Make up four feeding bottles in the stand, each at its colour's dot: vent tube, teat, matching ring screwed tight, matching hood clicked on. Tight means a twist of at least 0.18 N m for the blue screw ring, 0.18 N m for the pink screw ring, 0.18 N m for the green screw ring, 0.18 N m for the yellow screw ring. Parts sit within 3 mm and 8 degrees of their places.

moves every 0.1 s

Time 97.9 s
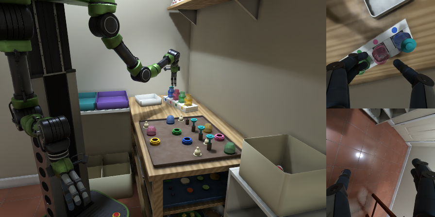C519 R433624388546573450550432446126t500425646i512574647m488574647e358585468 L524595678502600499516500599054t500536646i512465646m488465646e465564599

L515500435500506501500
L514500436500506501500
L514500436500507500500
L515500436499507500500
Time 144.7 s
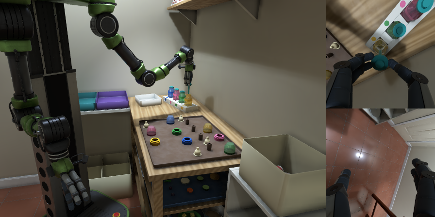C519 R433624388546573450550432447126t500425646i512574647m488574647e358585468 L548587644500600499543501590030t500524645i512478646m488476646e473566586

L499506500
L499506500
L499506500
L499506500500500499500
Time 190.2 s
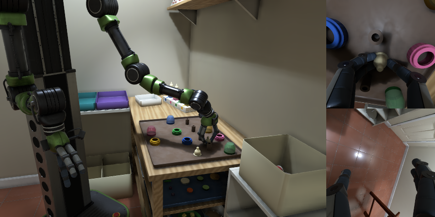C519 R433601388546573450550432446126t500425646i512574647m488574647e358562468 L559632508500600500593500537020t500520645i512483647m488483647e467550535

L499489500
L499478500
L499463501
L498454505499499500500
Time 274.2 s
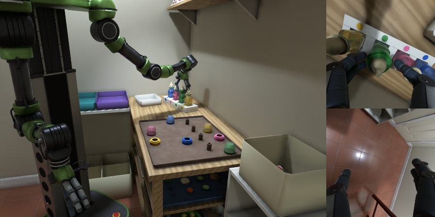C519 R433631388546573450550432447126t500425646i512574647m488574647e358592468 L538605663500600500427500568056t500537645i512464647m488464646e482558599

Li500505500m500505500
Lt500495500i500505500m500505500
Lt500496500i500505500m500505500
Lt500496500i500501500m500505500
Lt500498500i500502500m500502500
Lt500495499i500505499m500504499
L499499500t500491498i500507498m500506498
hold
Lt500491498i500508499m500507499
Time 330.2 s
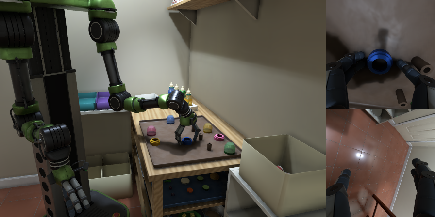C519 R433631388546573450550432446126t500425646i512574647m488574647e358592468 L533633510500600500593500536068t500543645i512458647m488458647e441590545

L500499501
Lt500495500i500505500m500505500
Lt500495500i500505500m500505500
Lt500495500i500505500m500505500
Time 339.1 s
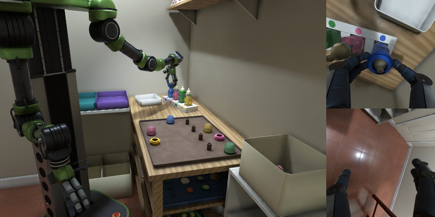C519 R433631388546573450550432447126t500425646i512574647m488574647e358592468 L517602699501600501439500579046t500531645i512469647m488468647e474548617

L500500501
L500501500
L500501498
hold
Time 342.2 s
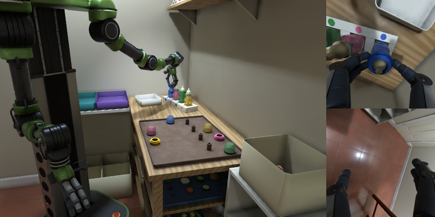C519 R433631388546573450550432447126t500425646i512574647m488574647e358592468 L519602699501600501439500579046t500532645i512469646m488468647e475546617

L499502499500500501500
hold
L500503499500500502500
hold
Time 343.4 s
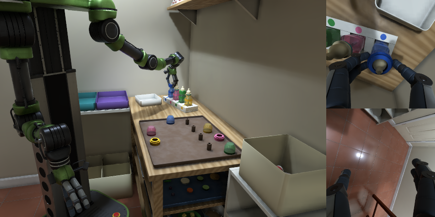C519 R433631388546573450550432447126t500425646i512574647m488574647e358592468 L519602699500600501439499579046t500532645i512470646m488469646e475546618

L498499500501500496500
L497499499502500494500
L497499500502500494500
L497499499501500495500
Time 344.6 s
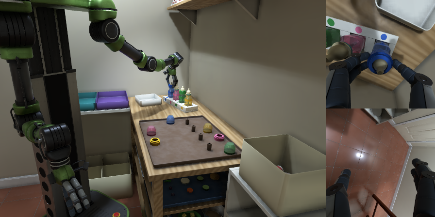C519 R433631388546573450550432447126t500425646i512574647m488574647e358592468 L519603699501600502439500579046t500532645i512470646m488468647e474548617

L498500499500500502500
L497500499
L497500499
L497499499
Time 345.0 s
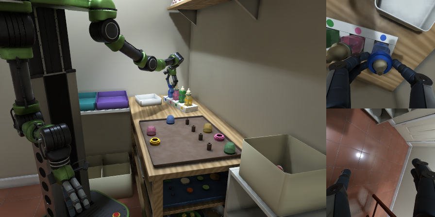C519 R433631388546573450550432447126t500425646i512574647m488574647e358592468 L518603699500600502439499579046t500532645i512470646m488468647e474548617

hold
L498500499
hold
hold
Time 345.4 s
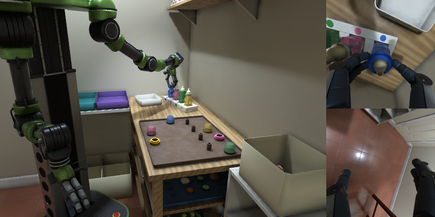C519 R433631388546573450550432447126t500425646i512574647m488574647e358592468 L518603699500600502439499579046t500532645i512470646m488468647e474548617

L499501500
hold
L499501500
L498501499
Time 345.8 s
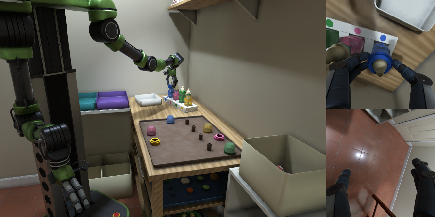C519 R433631388546573450550432446126t500425646i512574647m488574647e358592468 L518604699500600502439499579046t500532645i512469647m488468647e474548617

hold
L498502499
hold
L499499500
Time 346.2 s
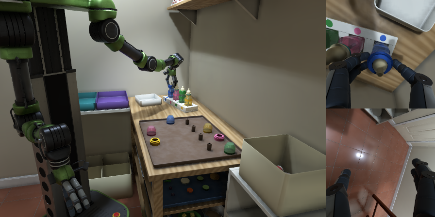C519 R433631388546573450550432447126t500425646i512574647m488574647e358592468 L518604699500600502439499579046t500532645i512469647m488468647e474548617

L499499499
hold
hold
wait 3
L498499500
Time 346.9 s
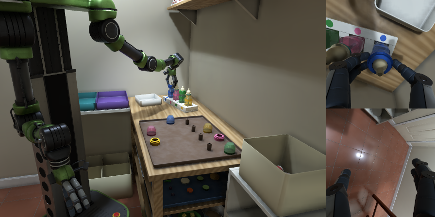C519 R433631388546573450550432447126t500425646i512574647m488574647e358592468 L518604699500600502439499579046t500532645i512469647m488468647e474548616

L498498500
L499498500
L499498501
L500498501
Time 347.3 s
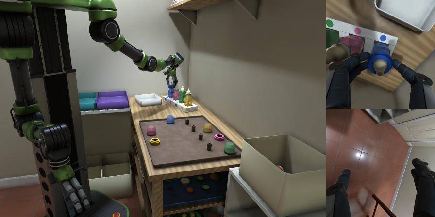C519 R433631388546573450550432447126t500425646i512574647m488574647e358592468 L518603699500600502439499579046t500532645i512469647m488468647e474548617

hold
L500499500499500500500
L499500500499500501500
L499500500498500502500
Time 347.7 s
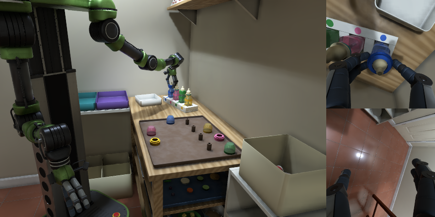C519 R433631388546573450550432447126t500425646i512574647m488574647e358592468 L518604699499600501439499579046t500532645i512469647m488468647e475546617

L499500501497500502500
L499500501497500502500
L499501500497500502500
hold
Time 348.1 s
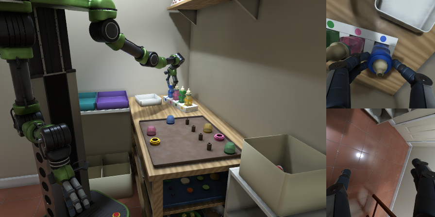C519 R433631388546573450550432447126t500425646i512574647m488574647e358592468 L518604699497600497439500579046t500532645i512469647m488468647e477541620

L498500499
hold
L497500499
hold
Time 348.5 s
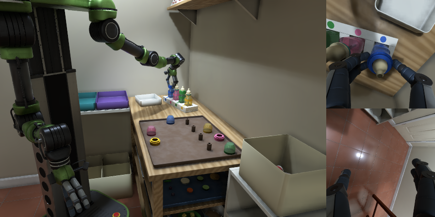C519 R433631388546573450550432447126t500425646i512574647m488574647e358592468 L518605699496600497439500579046t500532645i512469647m488468647e477540620

L498501499
hold
L498502499
L499499500
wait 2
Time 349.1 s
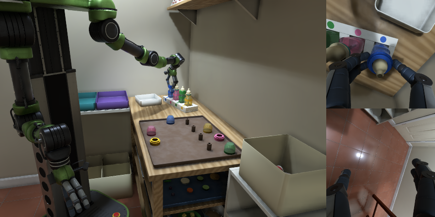C519 R433631388546573450550432446126t500425646i512574647m488574647e358592468 L518605699496600497439500579046t500532645i512469647m488468647e477540620

L498499499
hold
hold
hold
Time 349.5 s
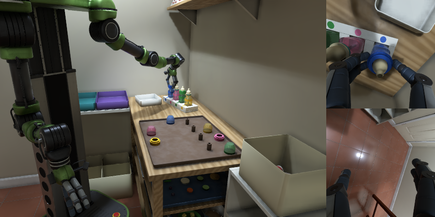C519 R433631388546573450550432447126t500425646i512574647m488574647e358592468 L518605699496600497439500579046t500532645i512469647m488468647e477541620

L499499500500503500500
L499500500500509500500
L499501499500516500500
L498501499500520500500
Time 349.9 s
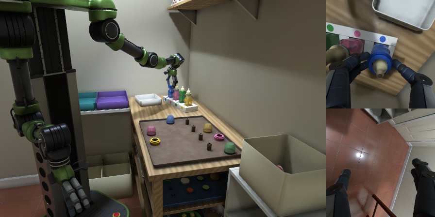C519 R433631388546573450550432447126t500425646i512574647m488574647e358592468 L518605699496600497446500584046t500532645i512469647m488468647e476543619

L498500500500522500500
L498501500500523500500
L499501500500523500500
L499501500500523500500
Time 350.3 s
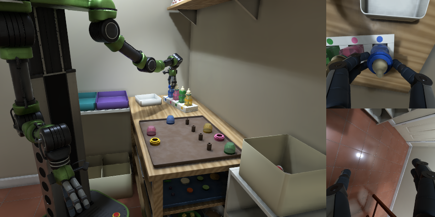C519 R433631388546573450550432446126t500425646i512574647m488574647e358592468 L518605699495600498469500595046t500532645i512469647m488468647e473550616

L499501500500523500500
L499501500500523500500
L499501500500523500500
L499501500500523500500
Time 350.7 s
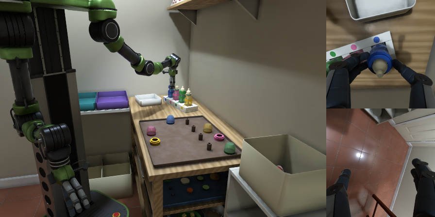C519 R433631388546573450550432446126t500425646i512574647m488574647e358592468 L518605699495600499495500600046t500532645i512469647m488468647e470555614

L499501499500523500500
L499501499500523500500
L499501500500523499500
L499501500500523499500
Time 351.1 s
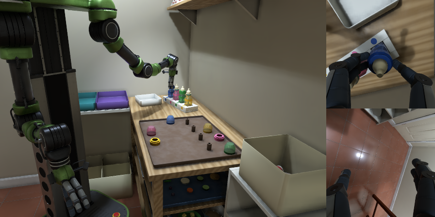C519 R433631388546573450550432447126t500425646i512574647m488574647e358592468 L518605699495600501521500598046t500532645i512469647m488468647e467559613

L499501499500520500500
L499501499500513500500
hold
Lt500488497i500508499
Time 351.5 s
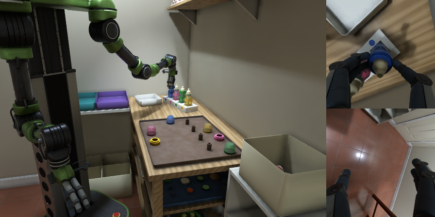C519 R433631388546573450550432447126t500425646i512574647m488574647e358592468 L518605700495600502537500593046t500532645i512469647m488468647e465560612

L499500499500501500500
hold
Lt500490498i500507499m500509499
L498501500t500496499i500503499m500504499
L498501500500499500500t500501500i500499500m500499500
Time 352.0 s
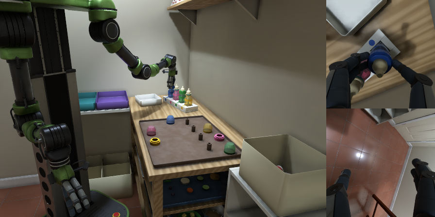C519 R433631388546573450550432447126t500425646i512574647m488574647e358592468 L518605699495600502538500592046t500532645i512469647m488468647e465560612

L498501500500494499500t500502500i500498500m500498500
L499501499500486499500t500503500i500497500m500497500
L499500499501481499500t500504500i500496500m500496500
L499499500501478499500t500509500i500491500m500492500
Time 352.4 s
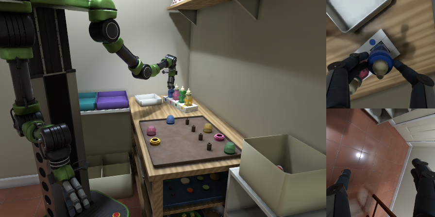C519 R433631388546573450550432447126t500425646i512574647m488574647e358592468 L518606699496600501527500596052t500535645i512466647m488465647e466560612

L499498500501477499500t500507500m500494500
L499498500501477499500
L498499500501477499500i500498500
L499499501501477499500
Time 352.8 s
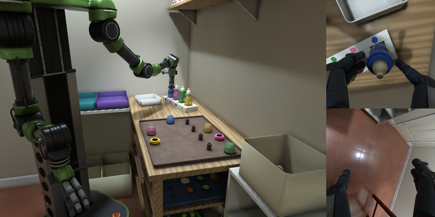C519 R433631388546573450550432447126t500425646i512574647m488574647e358592468 L518605700497600501501499600065t500541645i512459647m488460647e468558612

L499499500500477499500t500501501
L499499500500477499500
L499498500500477499500
L498499500500477499500
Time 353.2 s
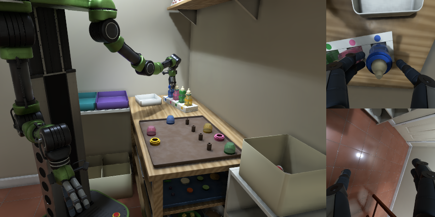C519 R433631388546573450550432447126t500425646i512574647m488574647e358592468 L518606700498600501474499597066t500543646i512459647m488460647e471554614

L498498500500477499500
L498499500500477499500
L499498500500477499500
L498499499500477499500
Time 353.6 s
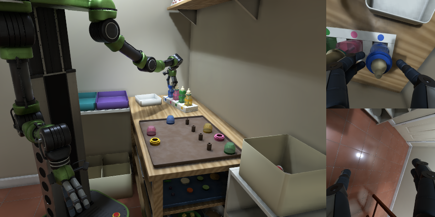C519 R433631388546573450550432447126t500425646i512574647m488574647e358592468 L518606700499600500449499586066t500543646i512459647m488460647e474548617

L498498499500478499500
L498499499500478500500
L498498499500483500500
hold
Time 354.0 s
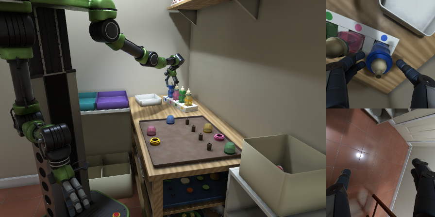C519 R433631388546573450550432447126t500425646i512574647m488574647e358592468 L518606700500600500430500571066t500543646i512459647m488460647e477540620

hold
hold
hold
hold
Lt500495500i500505500m500505500
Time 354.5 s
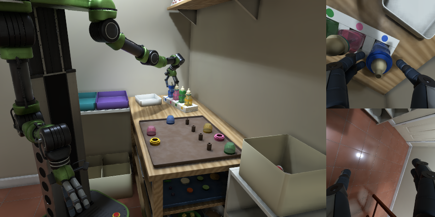C519 R433631388546573450550432447126t500425646i512574647m488574647e358592468 L518605700500600500427500569066t500543646i512459647m488460647e477539621

L499499500
Li500505500m500505500
L499499499500502499500t500495500i500505500m500505500
L499499499500508500500t500495500i500505500m500505500
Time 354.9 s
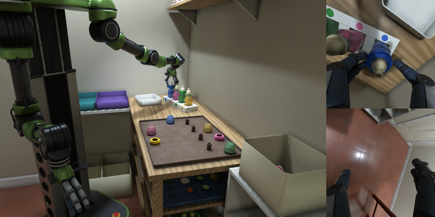C519 R433631388546573450550432447126t500425646i512574647m488574647e358592468 L518605700500600500428500570054t500537646i512465647m488465647e477539621

L498499500500515500500t500495500i500505500m500505500
L498499500500520500500t500495500i500505500m500505500
L498499500500522500500t500498500i500506500m500505500
L499499499500523500500t500496499i500503499m500502499
